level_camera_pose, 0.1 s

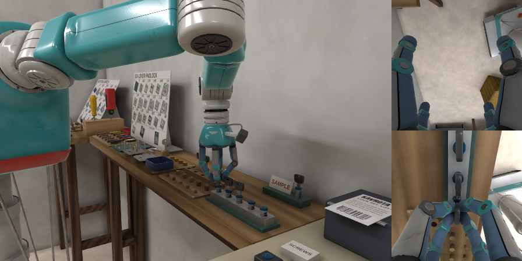R 53 240 729, 4 100 -4, -98 4 19, 8, tips 0 -11 122, 12 0 122, 0 11 123, -11 0 123. L -712 58 1272, 0 100 0, 96 0 -26, 126, tips 0 73 123, 73 0 123, 0 -73 123, -73 0 123. Base. Camera 294, 0 18 98, 100 0 0
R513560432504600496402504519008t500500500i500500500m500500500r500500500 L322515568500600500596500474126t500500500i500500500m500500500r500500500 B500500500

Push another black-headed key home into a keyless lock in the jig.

Rt500499500i502500500m500502500r498500500 Li500500499
